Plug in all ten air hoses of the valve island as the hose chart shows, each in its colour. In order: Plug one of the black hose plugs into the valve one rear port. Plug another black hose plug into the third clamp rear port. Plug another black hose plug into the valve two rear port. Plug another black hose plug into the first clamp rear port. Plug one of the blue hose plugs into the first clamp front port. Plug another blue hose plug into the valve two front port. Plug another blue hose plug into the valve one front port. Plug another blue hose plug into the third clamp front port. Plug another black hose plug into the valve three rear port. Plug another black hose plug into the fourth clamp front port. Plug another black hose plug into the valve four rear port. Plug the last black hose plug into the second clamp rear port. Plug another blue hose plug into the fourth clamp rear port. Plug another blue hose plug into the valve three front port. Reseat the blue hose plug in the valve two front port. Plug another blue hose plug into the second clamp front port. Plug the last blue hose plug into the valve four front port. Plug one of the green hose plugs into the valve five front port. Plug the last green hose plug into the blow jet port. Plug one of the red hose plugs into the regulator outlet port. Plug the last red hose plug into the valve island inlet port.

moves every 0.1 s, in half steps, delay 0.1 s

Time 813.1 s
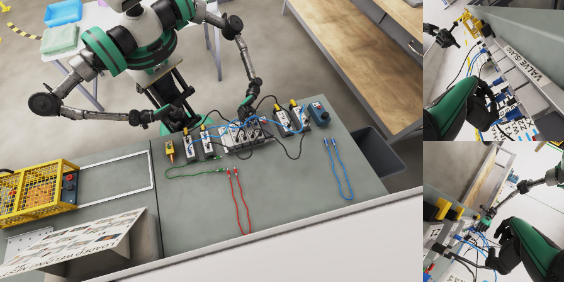C562 R442700387587526459543500590012t517528607i517566608m506543574r490540566l479539559e317645378 L524718391530514405595500530000t517461606i519446608m507455563r490457556l478458551e507673514

hold
hold
hold
hold
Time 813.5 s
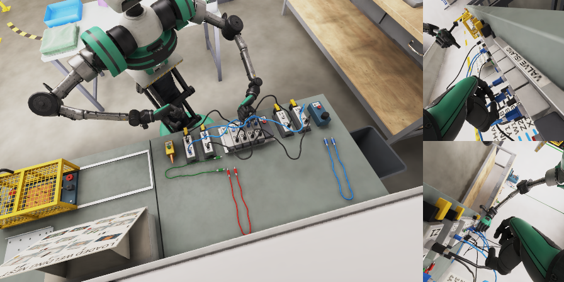C562 R442700387587526459543500590012t517528607i517566608m506543574r490540566l479539559e317645378 L524719391530514406595500530000t517461606i519446608m507455563r490457556l478458551e507673514

hold
hold
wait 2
L501502502
L501504502
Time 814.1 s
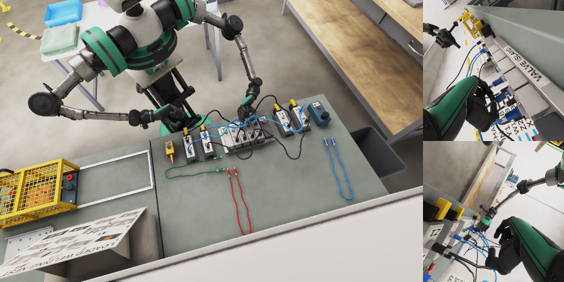C562 R442700387587526459543500590012t517528607i517566608m506543574r490540566l479539559e317645378 L524719391530514406595501530000t517461606i519446608m507455563r490457556l478458551e507673514

L500506500
hold
L498508501
L498510501
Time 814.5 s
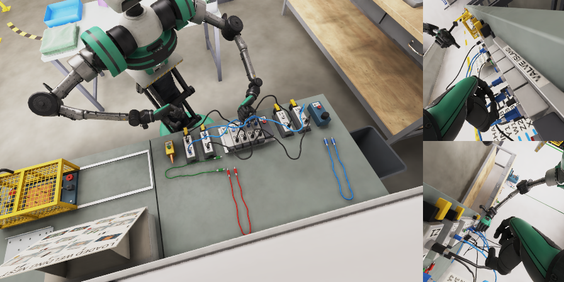C562 R442700387587526459543500590012t517528607i517566608m506543574r490540566l479539559e317645378 L524719391530514406595500530000t517461606i519446608m507455563r490457556l478458551e507673513

hold
L500500500
hold
hold
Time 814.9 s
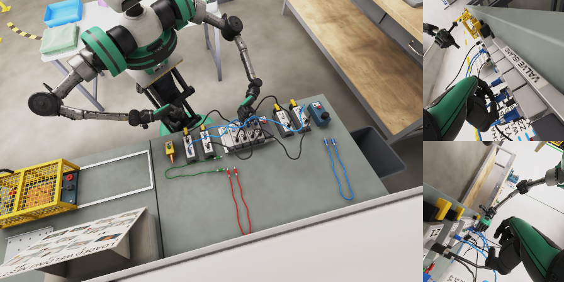C562 R442700387587526459543500590012t517528607i517566608m506543574r490540566l479539559e317645378 L524719391530514406595500530000t517461606i519446608m507455563r490457556l478458551e507673513

hold
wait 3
Lt502486491i503514491m500501501r500500501l500500501
Lt501494496i501505496m500501505r500501502l501501503
L498498501t501502499i500497499m499501509r500501505l501502507
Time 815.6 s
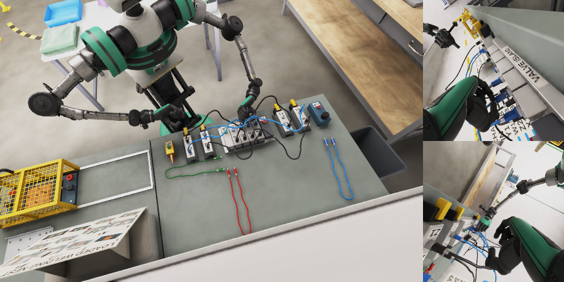C562 R442700387587526459543500590012t517528607i517566608m506543574r490540566l479539559e317645378 L524719391530514406595500530000t517462606i519446608m507455564r490457556l478458551e507674513

Lt500504500i499494500m499501506r500502508l501502505
Lt500504500i499494500
Li499496500m500500502r500501505l500500502
Lt500501500i500499500
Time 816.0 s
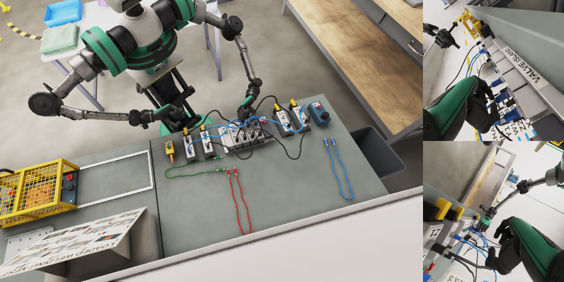C562 R442700387587526459543500590012t517528607i517566608m506543574r490540566l479539559e317645378 L524719391530514406595500530002t517465606i518440608m506457571r490460564l479461557e507673513

Li500501500m500500502l500500502
Lm500500502
Lm500500502
Ll500500501
hold
L502500499
L502500496
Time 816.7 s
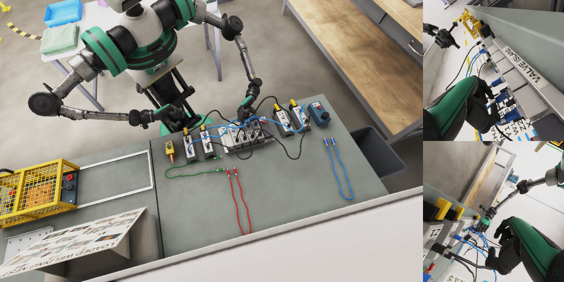C562 R442700387587526459543500590012t517528607i517566608m506543574r490540566l479539559e317645378 L524719391530514406595500530003t517466606i518440608m506457574r490460566l478461560e507673513

L503500493
L502500492
hold
hold
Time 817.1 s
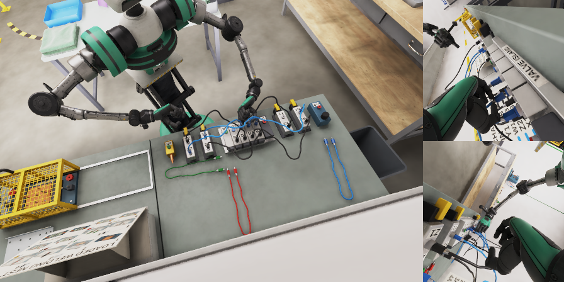C562 R442700387587526459543500590012t517528607i517566608m506543574r490540566l479539559e317645378 L525719390530514406595500530003t517466606i518440608m506457574r490460566l478461560e507674512

hold
hold
hold
Lt500499501
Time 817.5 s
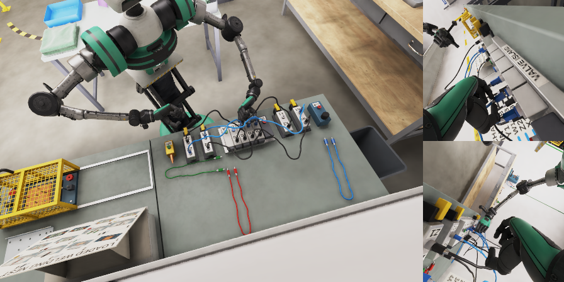C562 R442700387587526459543500590012t517528607i517566608m506543574r490540566l479539559e317645378 L525719390530514406595500530003t517466606i518440608m506457574r490460566l478461560e507674512

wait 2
Lt500499500i500501500
Lt500495499i501505500
hold
L500500500t500496499i501505500
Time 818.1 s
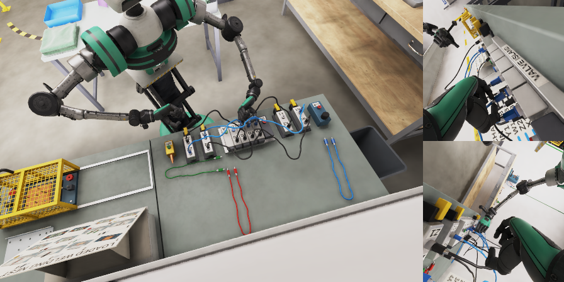C562 R442700387587526459543500590012t517528607i517566608m506543574r490540566l479539559e317645378 L525719390530514406595500530000t517465607i519442608m506457574r490460566l478461560e507674512

Lt500500499i500502499
Lt501494495i501508495m500500498r500500498l501500498
Lt502487491i503513491m500500497r500500497
Lt502483490i503516490m500500497l501500497
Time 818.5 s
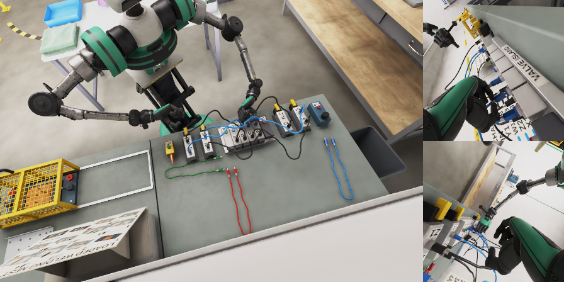C562 R442700387587526459543500590012t517528607i517566608m506543574r490540566l479539559e317645378 L525719390530514406595500530000t518464606i519445607m506457573r490460565l479461559e507674512

Lm500500497r500500497
Lm500500497r500500497l500500498
Lm500500497l500500498
Lm500500497r500500497l500500498
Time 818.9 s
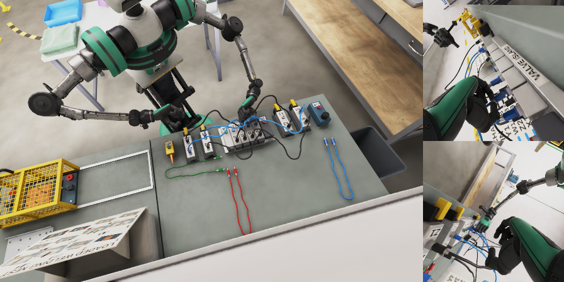C562 R442700387587526459543500590012t517528607i517566608m506543574r490540566l479539559e317645378 L525719390530514406595500530000t518462605i519446607m506457569r490460562l479461556e507674512

Lm500500497l501499498
Lm500500497r500500497l500499498
hold
Lm500499498r499499498l500500498
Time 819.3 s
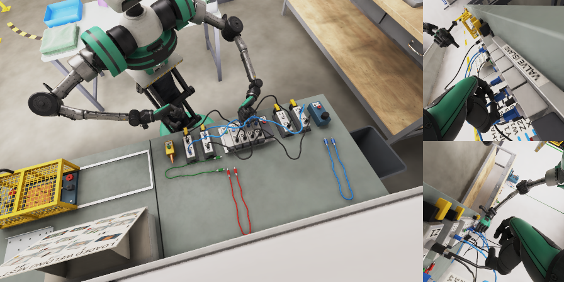C562 R442700387587526459543500590012t517528607i517566608m506543574r490540566l479539559e317645378 L525719390530514406595501530000t518462605i520446607m506457565r491460559l479460553e507674512

hold
hold
Lm500499498r500499499l500499499
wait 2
L500496500r500498499l500499499
L500490500
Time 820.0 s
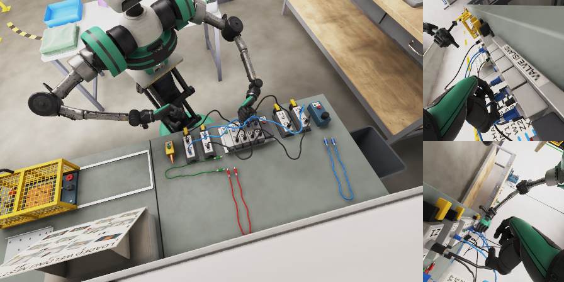C562 R442700387587526459543500590012t517528607i517566608m506543574r490540566l479539559e317645378 L525719390530514406595500530000t518462605i520446607m506455562r490458556l478459551e507674512

L500484500
L500478500
L501478502
L501482502
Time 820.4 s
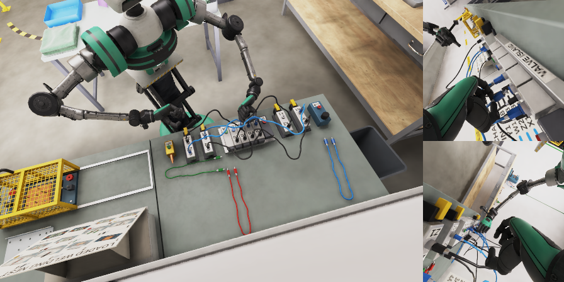C562 R442700387587526459543500590012t517528607i517566608m506543574r490540566l479539559e317645378 L525716390530514406595501530000t518462605i520446607m506455562r490457556l478458550e508672513

L500486500
L499488498
L500494500
hold
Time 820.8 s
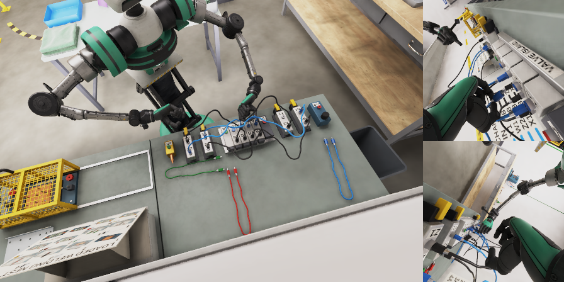C562 R442700387587526459543500590012t517528607i517566608m506543574r490540566l479539559e317645378 L525714390530514406595500530000t518462605i520446607m506455562r490457556l478458550e508671514

L498504501
L500508500
L500514500
L500514500
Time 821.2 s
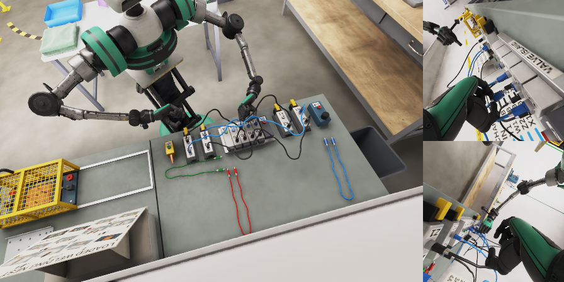C562 R442700387587526459543500590012t517528607i517566608m506543574r490540566l479539559e317645378 L525715390530514406595500530000t518462605i520446607m506455562r490457556l478458550e508672514

L500510500
L500506500
hold
L500502500
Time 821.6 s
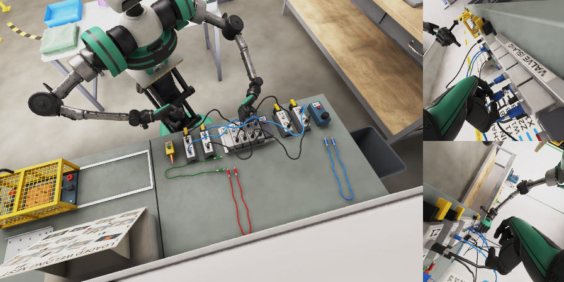C562 R442700387587526459543500590012t517528607i517566608m506543574r490540566l479539559e317645378 L525717390530514406595500530000t518462605i520446607m506455562r490457556l478458550e507673513

hold
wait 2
L499500498499500498500
L499500496498500497500
L500500493495500496500
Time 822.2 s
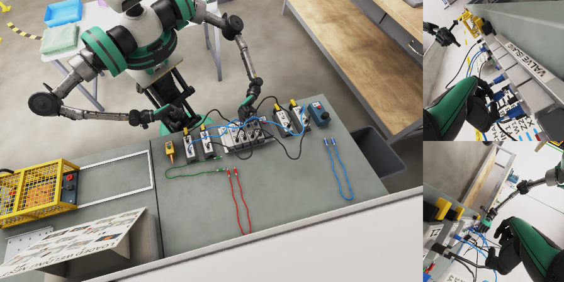C562 R442700387587526459543500590012t517528607i517566608m506543574r490540566l479539559e317645378 L525717390530513405595500530000t518462605i520446607m506455562r490457556l478458550e507673513

L500500493494500495500
L499500491495500493500
L500500490495500493500
L500500493497500495500
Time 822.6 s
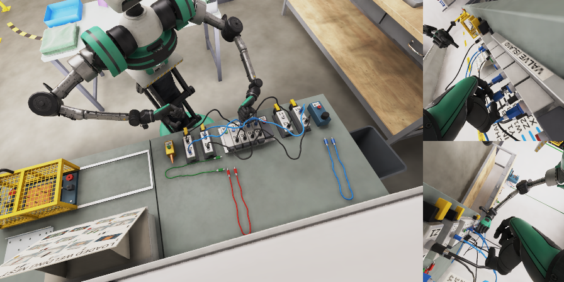C562 R442700387587526459543500590012t517528607i517566608m506543574r490540566l479539559e317645378 L525717388530509405595497530000t518462605i520446607m506455562r490457556l478458550e506675512

hold
L501500497
hold
hold
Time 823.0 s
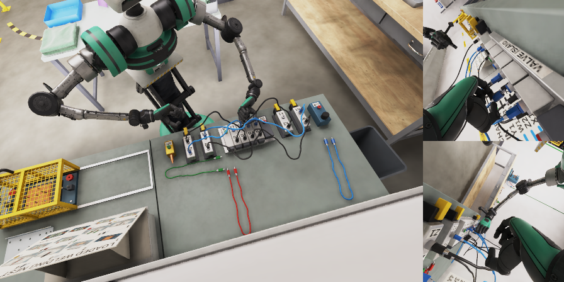C562 R442700387587526459543500590012t517528607i517566608m506543574r490540566l479539559e317645378 L525717388531507405595496531000t518462605i520446607m506455562r490457556l478458550e506675511

hold
hold
hold
L501500497499506498500
L501502497500510500500
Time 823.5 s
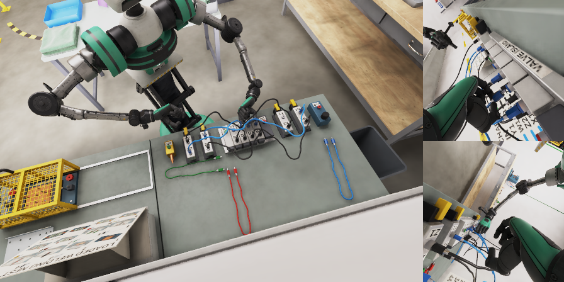C562 R442700387587526459543500590012t517528607i517566608m506543574r490540566l479539559e317645378 L525717388530507405595496530000t518462605i520446607m506455562r490457556l478458550e506675511

L499502496500512500500
L499502496500512500500
L501502497500510500500
hold
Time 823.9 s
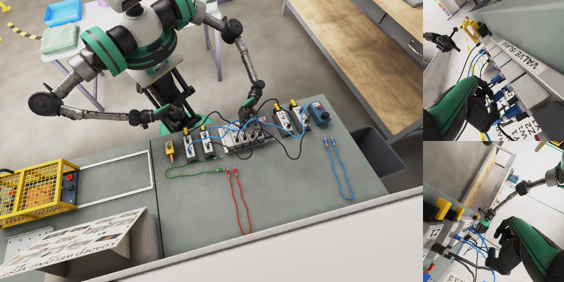C562 R442700387587526459543500590012t517528607i517566608m506543574r490540566l479539559e317645378 L524717388523507403597496522000t518462605i520446607m506455562r490457556l478458550e506674508

hold
hold
hold
hold
hold
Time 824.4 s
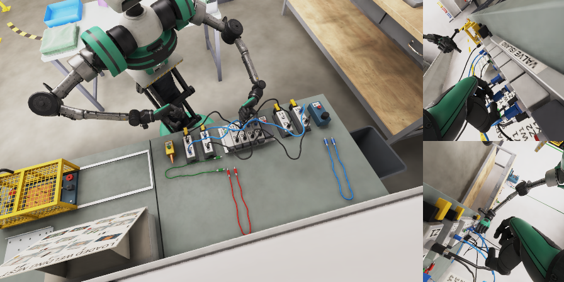C562 R442700387587526459543500590012t517528607i517566608m506543574r490540566l479539559e317645378 L524717388522507403598496522000t518462605i520446607m506455562r490457556l478458550e506674507

L501500497
hold
L501502497
L501504497
L501506497
L501508497
L502510499
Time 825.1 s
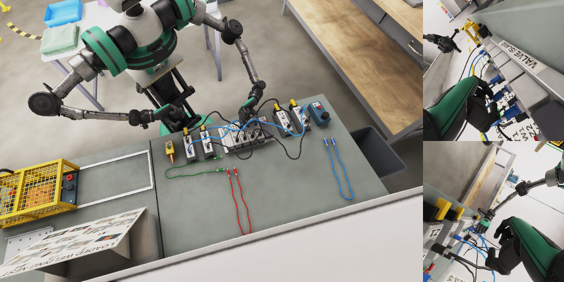C562 R442700387587526459543500590012t517528607i517566608m506543574r490540566l479539559e317645378 L524718387522507403598496522000t518462605i520446607m506455562r490457556l478458550e506674507

L502510499
hold
L502500499
hold
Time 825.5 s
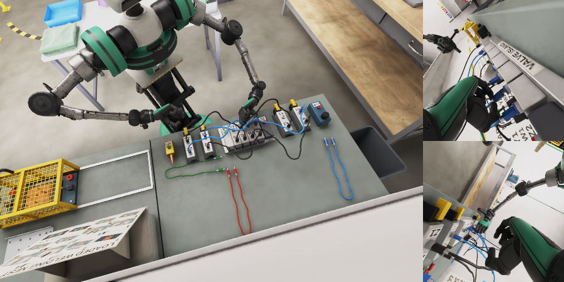C562 R442700387587526459543500590012t517528607i517566608m506543574r490540566l479539559e317645378 L524718387522507403598497522000t518462605i519446607m506455562r490457556l478458550e506675506

hold
hold
hold
hold
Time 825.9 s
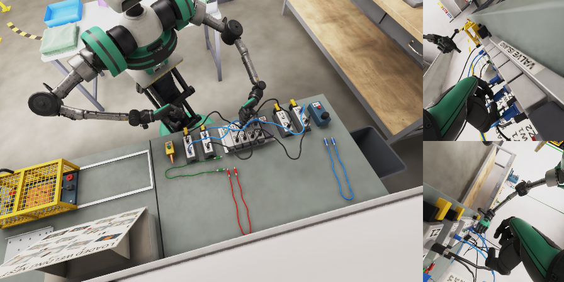C562 R442700387587526459543500590012t517528607i517566608m506543574r490540566l479539559e317645378 L524718387522507403598497522000t518462605i520446607m506455562r490457556l478458550e506675507

hold
L500502500500496500500
L498502501501490502500
L499504503504488502500
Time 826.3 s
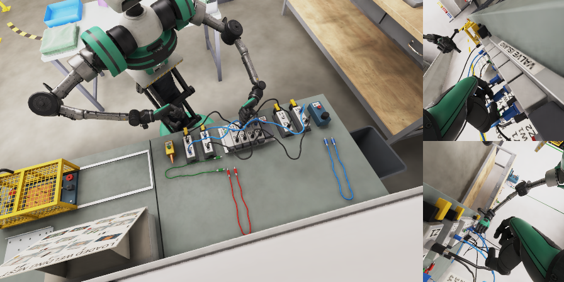C562 R442700387587526459543500590012t517528607i517566608m506543574r490540566l479539559e317645378 L524718387524507403597497523000t518462605i520446607m506455562r490457556l478458550e506675508

L498504504505486504500
L498502504502486503500
L499502506502486503500
L498502504504488502500
